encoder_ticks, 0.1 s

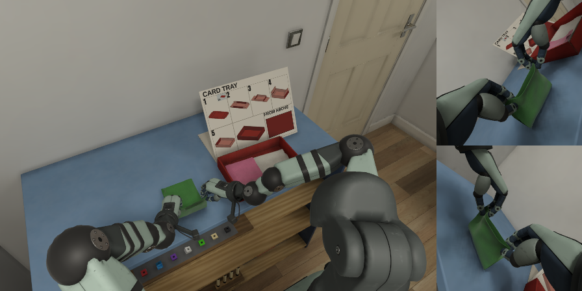R joints 110 38 59 120 21 37 -51, 528 -39 97, 31 23 -92, 82 42 38, 0, tips 14 38 102, 18 49 104, 4 49 104, -11 46 102. L joints 133 18 22 121 -5 34 -37, 532 64 96, 31 -21 -93, -83 41 -37, 0, tips 14 -38 102, 19 -48 105, 4 -47 104, -10 -44 102. Torso joints 734. Base. Camera 15 195 911, 62 -33 -71, -47 -88 0
3304,2476,2723,3415,2292,2469,1463,0,14,38,102,18,49,104,4,49,104,-11,46,102,3564,2254,2303,3423,1986,2432,1628,0,14,-38,102,19,-48,105,4,-47,104,-10,-44,102,734,0,0,2048

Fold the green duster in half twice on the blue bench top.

3328,2449,2739,3320,2351,2331,1516,0,15,48,98,17,41,101,4,46,103,-11,46,102,3572,2235,2316,3326,2031,2286,1697,0,15,-48,98,17,-38,101,4,-45,103,-10,-44,102,734,0,0,2048
